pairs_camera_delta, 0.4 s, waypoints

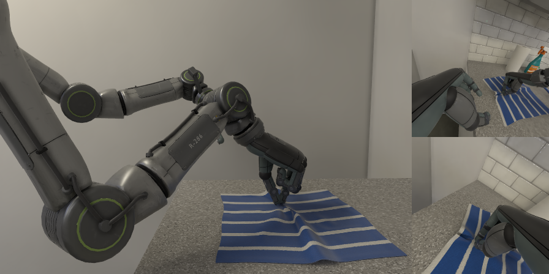R 164 131 765, 5 94 32, 100 -4 -3, 0, tips 17 48 147, 20 59 149, 7 54 74, -12 51 67, -26 50 61. L 71 2 933, 1 81 -58, -100 4 4, 27, tips 18 -25 148, 18 -87 149, 7 -52 88, -12 -48 79, -25 -46 71. Camera 309, -5 -98 -20

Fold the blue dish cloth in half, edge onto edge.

R: position x=-47 y=-21 z=+62 rotation rx=-0.4 ry=-8.5 rz=-1.6 grip=+1 thumb thumb_x=+3 thumb_y=+23 thumb_z=-9 index index_x=+3 index_y=-22 index_z=-11 middle middle_x=+0 middle_y=+0 middle_z=+0 ring ring_x=+0 ring_y=+1 ring_z=+0 little little_x=+0 little_y=+0 little_z=+0 | L: position x=+7 y=+8 z=-9 grip=+1 thumb thumb_x=+0 thumb_y=+0 thumb_z=+0 index index_x=+0 index_y=+0 index_z=+0 middle middle_x=+0 middle_y=+0 middle_z=+0 ring ring_x=+0 ring_y=+0 ring_z=+0 little little_x=+0 little_y=+0 little_z=+1
